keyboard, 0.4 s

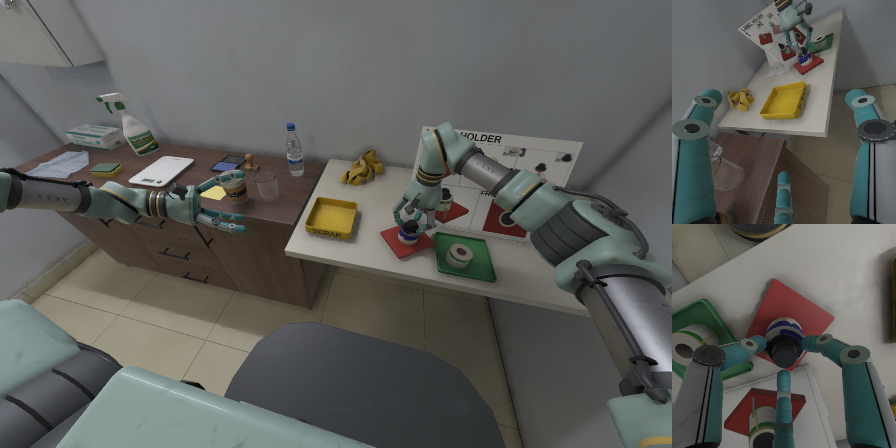R 224 466 456, 0 100 0, -39 0 92, 47, tips 0 -32 147, 27 16 146, -27 16 146. L -250 387 434, 91 30 29, 31 -1 -95, 142, tips 0 82 147, 71 -41 147, -71 -41 147. Base. Camera 548, 0 72 69, 100 0 0

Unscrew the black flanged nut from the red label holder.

R> x10 thumb 0 9 1 index -6 -4 1 middle 7 -5 0
